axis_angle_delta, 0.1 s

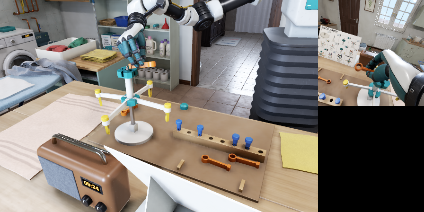R 547 -623 305, 37 34 -87, 91 -33 25, 3, tips 15 35 124, 24 53 126, 6 54 125, -10 43 56, -22 41 51. Base. Camera 1239 -383 553, -84 -22 -49, -24 97 -4

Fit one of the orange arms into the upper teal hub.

position: 0.0 0.1 -0.2; rotation: 0.08 0.33 -0.94 2.3; gripper: 0.0; thumb: 0.1 1.0 -0.3; index: -0.2 -0.6 -0.2; middle: 0.0 -0.4 -0.2; ring: 0.0 0.0 0.0; little: 0.0 0.0 0.0
base: 0.0 0.0 0.0
